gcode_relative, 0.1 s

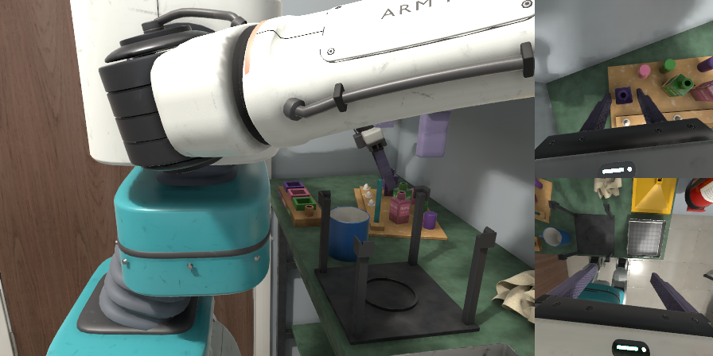R 277 -126 331, 0 0 -100, 0 -100 0, 128. L 505 519 47, 41 -5 -91, -12 -99 0, 59. Base. Camera 101 -575 427, 6 95 -32, 100 -6 1

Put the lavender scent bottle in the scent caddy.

G4 P0
